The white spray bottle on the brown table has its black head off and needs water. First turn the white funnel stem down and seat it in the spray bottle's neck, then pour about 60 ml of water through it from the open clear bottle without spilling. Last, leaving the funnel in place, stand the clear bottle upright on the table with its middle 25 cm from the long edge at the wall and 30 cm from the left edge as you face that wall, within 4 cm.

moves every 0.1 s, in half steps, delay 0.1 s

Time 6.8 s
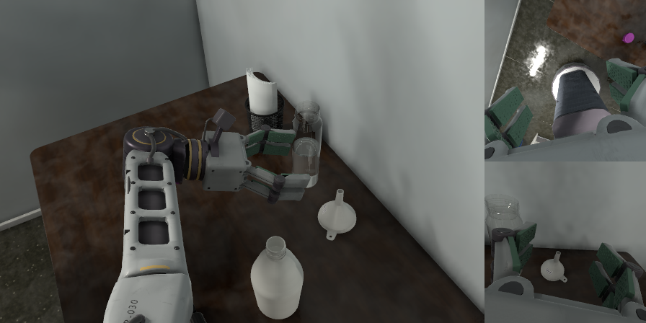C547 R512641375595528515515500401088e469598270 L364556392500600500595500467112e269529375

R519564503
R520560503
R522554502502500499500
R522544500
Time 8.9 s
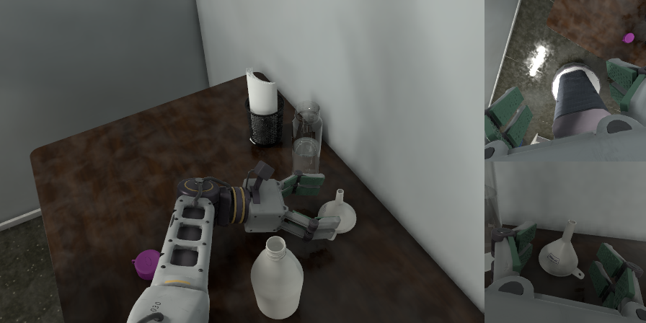C547 R525668377595526515515500401088e465608278 L364556392500600500595500467112e269529375

R509500501
R507500502
R509500501
R509500501
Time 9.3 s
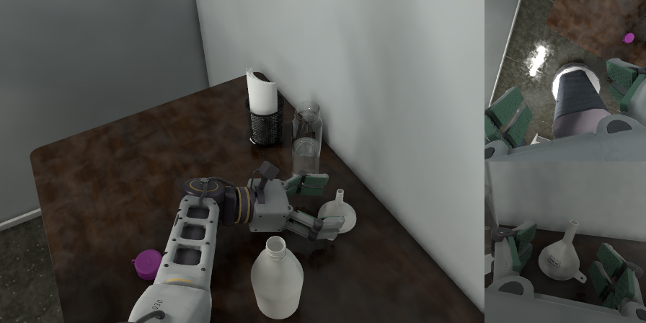C547 R528669377595526515515500401088e465608279 L364556392500600500595500467112e269529375

R509498501
R508500503
R507500502
R507502502
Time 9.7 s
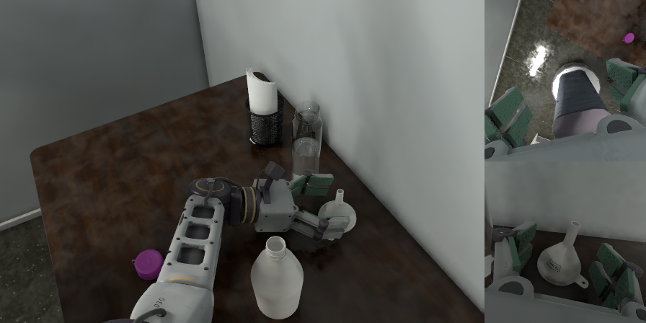C547 R530670378595526515515500401088e464609280 L364556392500600500595500467112e269529375

R507502502
R507502502
R504502500
R504502499
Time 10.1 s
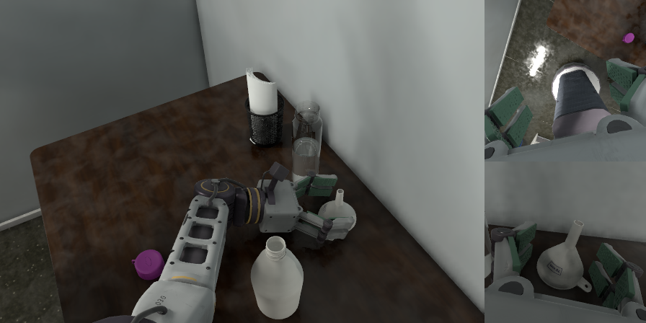C547 R531671379595526515515500401088e464609281 L364556392500600500595500467112e269529375

R506502498
R504500499
hold
hold
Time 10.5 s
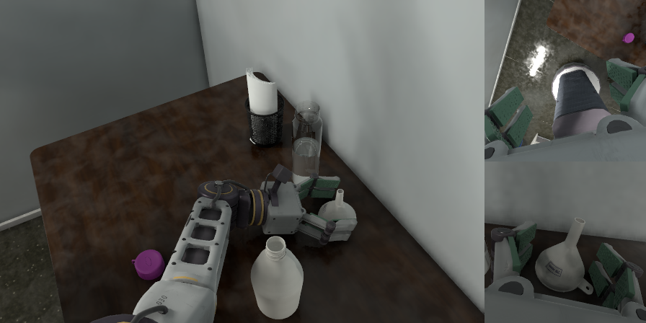C547 R533672379595526515515500401088e463610281 L364556392500600500595500467112e269529375

R497494499500500500494
R499494498500500500488
hold
R497494499
hold
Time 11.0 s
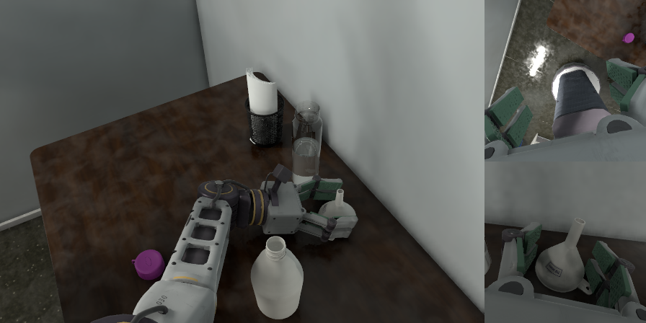C547 R533672378595526515515500401076e464610281 L364556392500600500595500467112e269529375

hold
R499496498502500499495
hold
hold
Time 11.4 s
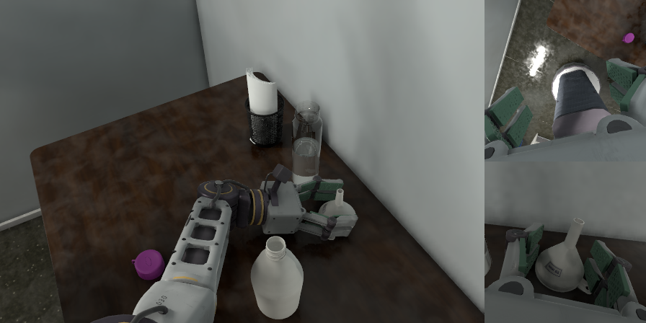C547 R533672378595526515515500401071e464610281 L364556392500600500595500467112e269529375

hold
R497494499500500500494
hold
hold
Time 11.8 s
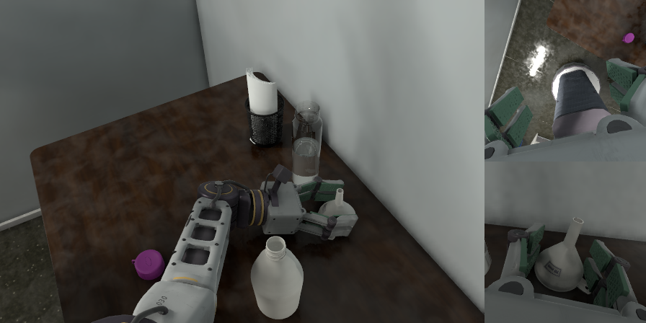C547 R533672378595526515515500401068e464610281 L364556392500600500595500467112e269529375

hold
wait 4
R497492499
R497486497
R497478497
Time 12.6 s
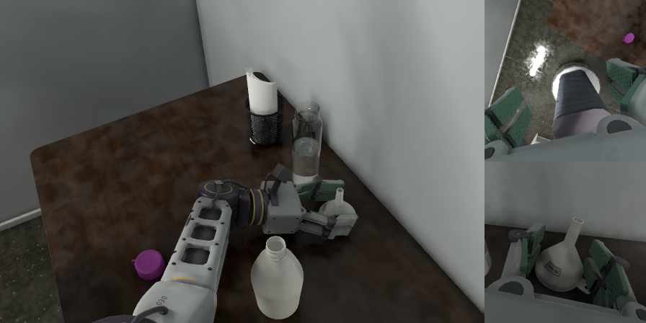C547 R533671378595526515515500401068e464610281 L364556392500600500595500467112e269529375

R497470499
R496460500
R493452498
R491442495
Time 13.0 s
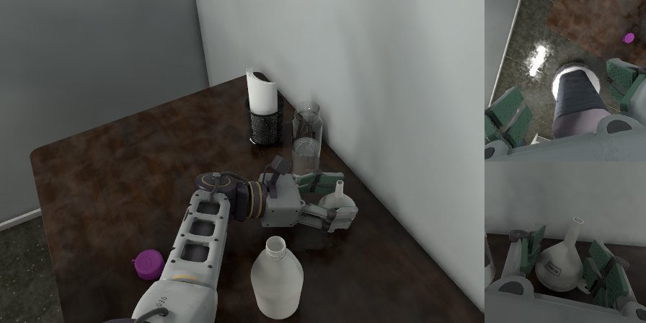C547 R532664378595526515515500401068e465607278 L364556392500600500595500467112e269529375

R487434494e510472487
R483428496499500498500
R483428496
R483428494502500499500
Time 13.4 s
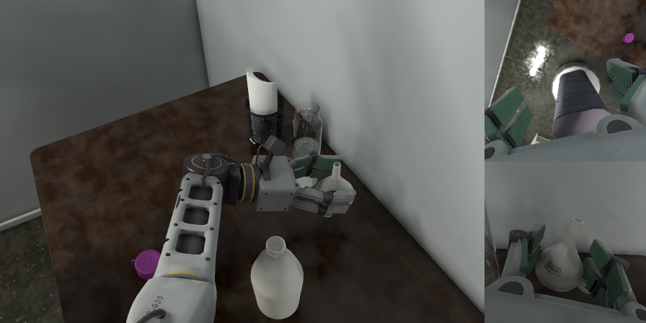C547 R529650377595526515516500401068e468601274 L364556392500600500595500467112e269529375

R482428492504500500500
R483430489506502500500
R483434489511502500500
R480436488517500500500
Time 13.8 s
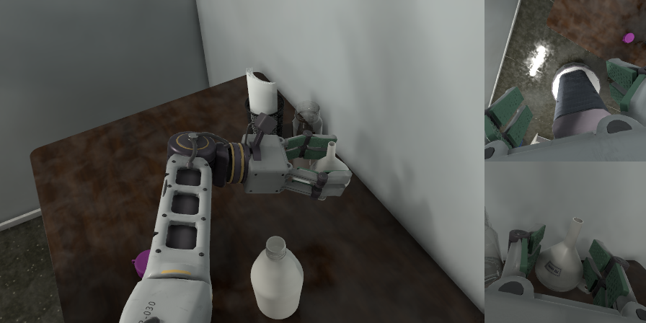C547 R526637376595526516515505401068e469596269 L364556392500600500595500467112e269529375

R480440482521500498500
R478446483523502499500
R479448485528502500500
R477450485532502500500
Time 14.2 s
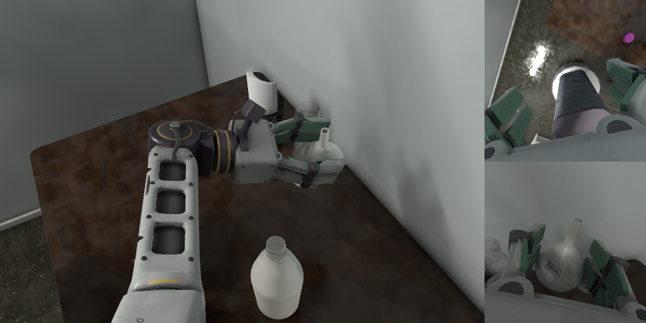C547 R521625373595522520515522404068e470593262 L364556392500600500595500467112e269529375

R478454483535500501500
R479456480536500503500
R480460478536500503500
R480464478536500503500
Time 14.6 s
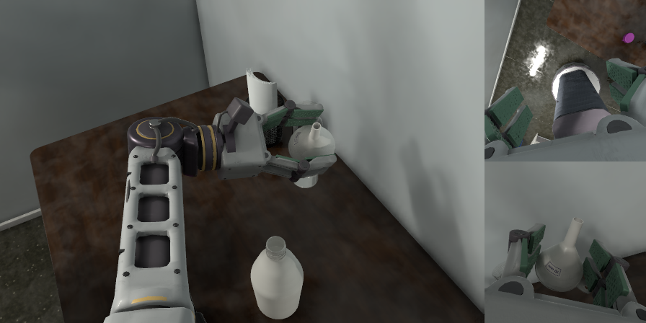C547 R517617369595519525514546413068e470589255 L364556392500600500595500467112e269529375

R481466479534498504500
R482466481534498504500
R479468480536498503500
R479474480536498505500
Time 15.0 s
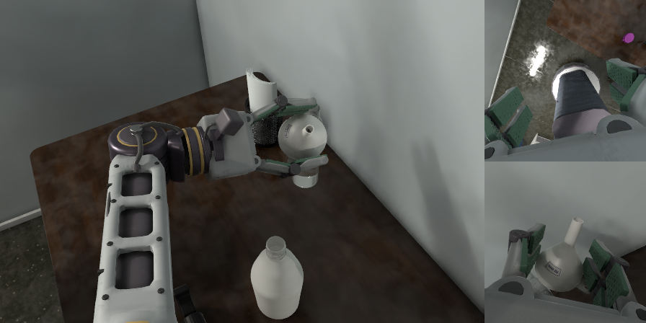C547 R514611365594515530514565425068e470587250 L364556392500600500595500467112e269529375

R481478479535498506500
R483480479535498506500
R480482478535498506500
R482484477535496508500
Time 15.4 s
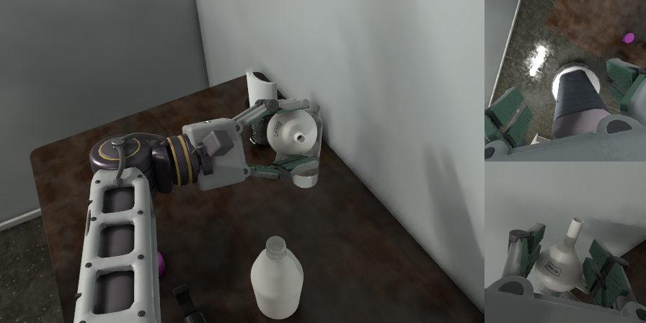C547 R510607360593510536511584448068e468583242 L364556392500600500595500467112e269529375

R484486476535496508500
R487488477535496508500
R489492478533496508500
R491494478534494510500
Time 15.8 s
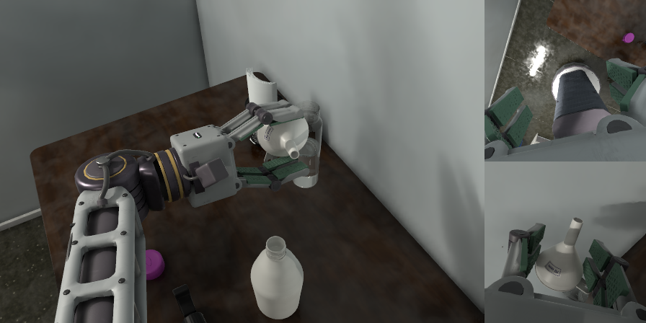C547 R508606356591506540507596471068e467579235 L364556392500600500595500467112e269529375

R491496478536494510500e492492475
R489496478536494510500
R488496481534494510500
R490498480532494511500
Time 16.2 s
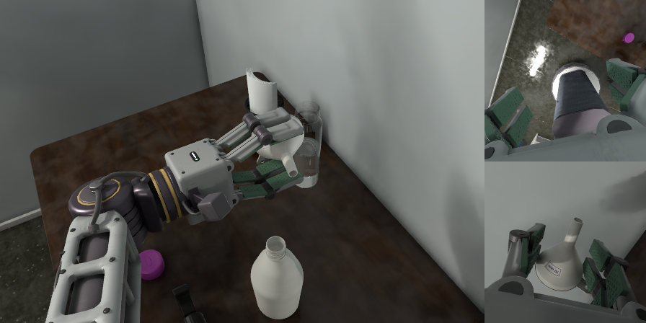C547 R506606352589502545501600494068e465577230 L364557392500600500595500467112e269529375

R490502480534492510500
R490504480535492512500
R490504480533492513500
R493504481533492513500
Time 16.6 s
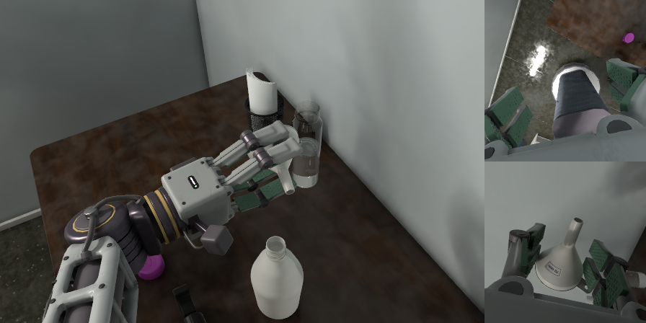C547 R504607348587498550492598519068e463574226 L364556392500600500595500467112e269529375

R493508483533490513500
R496508484534490515500
R494508485534490515500
R495506483534490515500
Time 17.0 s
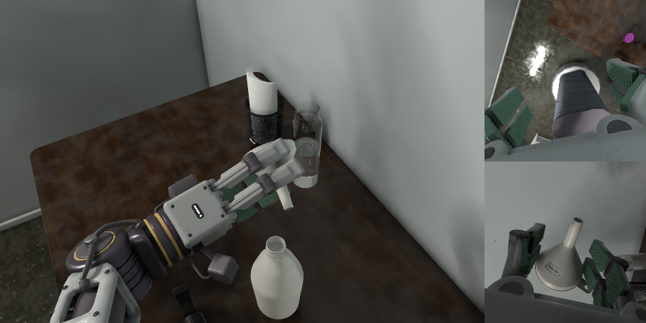C547 R503609345583493555479587544068e460571221 L364556392500600500595500467112e269529375

R495508483532490515500
R496508484532490515500
R496508484532490515500
R497510486532488515500
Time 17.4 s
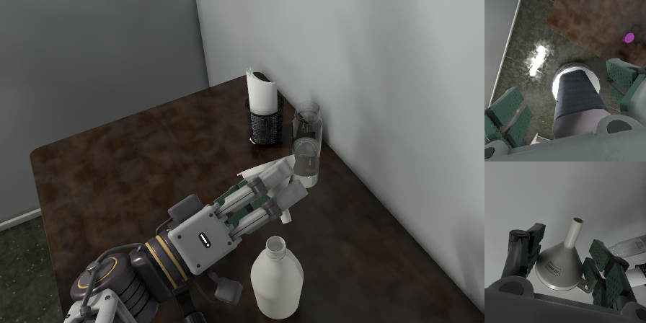C547 R503612341580489559465572560068e459570218 L364556392500600500595500467112e269529375

R496510491532488515500
R497512493531488518500
R497510493531488518500e499512498
R498508490531488518500
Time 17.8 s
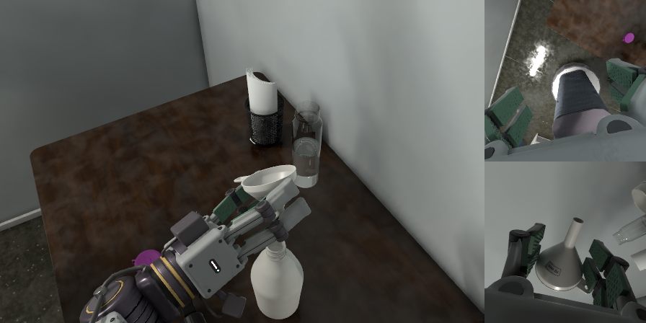C547 R503615340577485563453554570068e458570218 L364556392500600500595500467112e269529375

R498510490531486518500
R497508493531486518500
R495508493529486519500
R496508495526486518500
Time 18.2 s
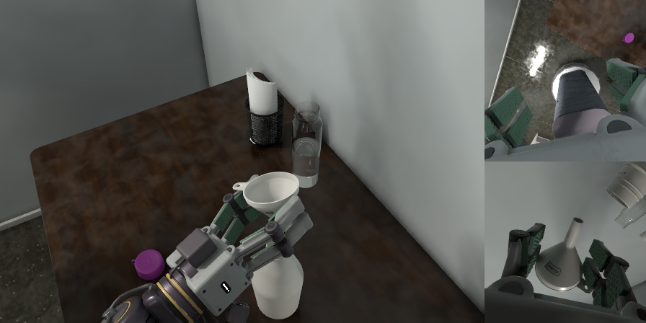C547 R503617339573481566440530574068e458572217 L364556392500600500595500467112e270530375

R498506494526488516500
R496506495521490515500
R497502497518490512500
R497500499514492509500
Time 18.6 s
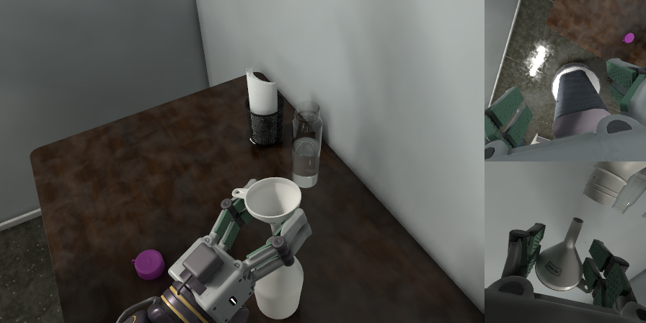C547 R502619338569478569431510572068e458572217 L364556392500600500595500467112e270530375

R497498499512494508500
R497498499509496505500
R499498498503498503500
hold
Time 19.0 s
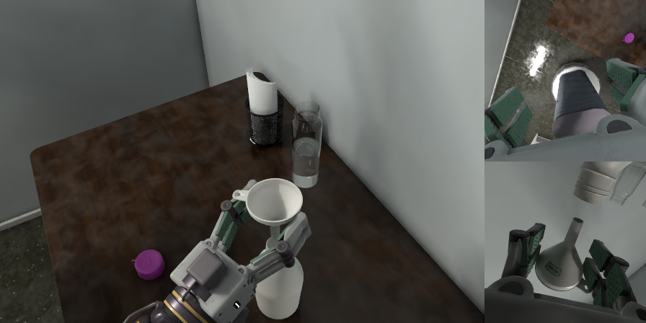C547 R502620338568476570428501570068e458573217 L364556392500600500595500467112e270530375

hold
R497496499502500499500
hold
hold
hold
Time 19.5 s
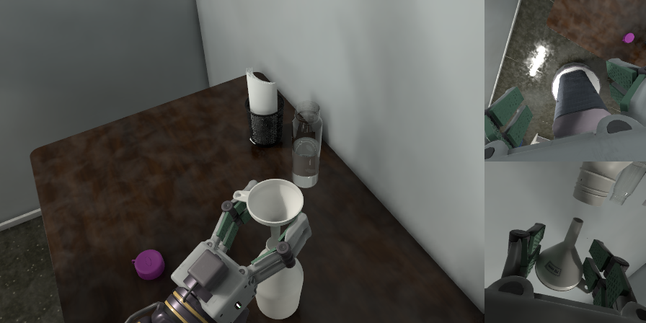C547 R503620338568476570428500570068e458573217 L364556392500600500595500467112e270530375

R497498499
R496502500
R496506500
R496508500
R497508499
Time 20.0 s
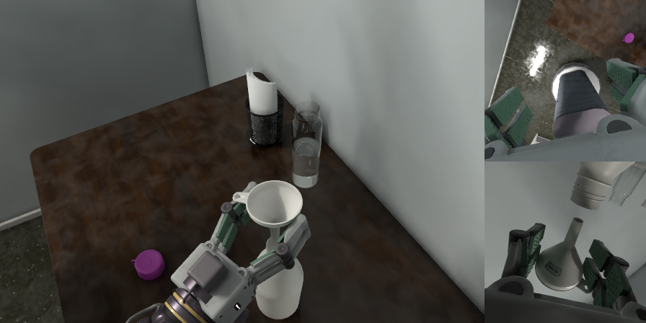C547 R502621338567476570428500570068e459573218 L364556392500600500595500467112e270530375

R499508496
R499508496
R499508498502500499500
R499506498
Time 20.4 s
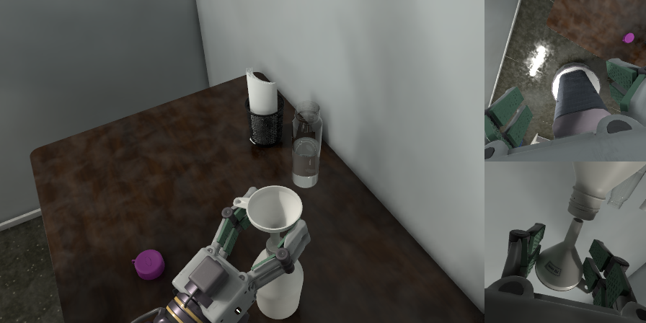C547 R502624338567475570428500570068e460574220 L364556392500600500595500467112e270530375

R499508498
R497508497
R497508499
R497506499
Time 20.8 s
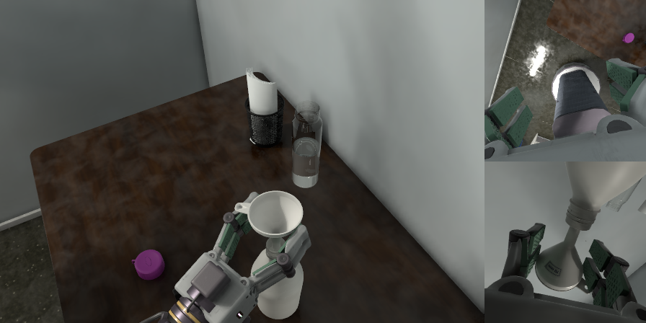C547 R502627337567475569428500570068e460575221 L364556392500600500595500467112e270530375

R498506501
R497508499
R497508499
R497508499
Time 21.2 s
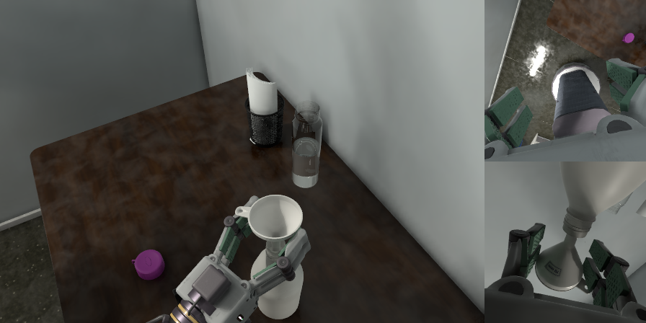C547 R502629337567475570428500570068e461576222 L364556392500600500595500467112e270530375

R497508499
R497508499
R499508498
R500508500
